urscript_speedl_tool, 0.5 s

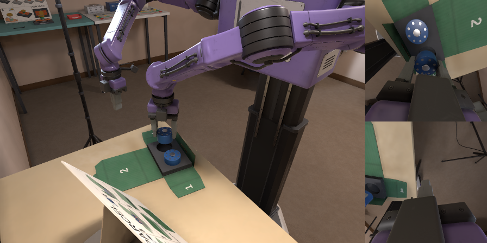R -248 485 807, 0 100 0, -72 0 69, 0. L -57 506 665, 1 100 0, -99 1 11, 55. Base. Camera 589, 0 57 82, 100 -1 0

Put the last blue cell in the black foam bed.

speedl(in_tool([0.000, 0.000, 0.000, 0.00, 0.00, 0.00]), a=5) # right
rq_move(255) # right
speedl(in_tool([-0.002, 0.003, 0.001, 0.01, 0.00, 0.00]), a=5) # left
rq_move(122) # left
set_base([0.000, 0.000, 0.000])
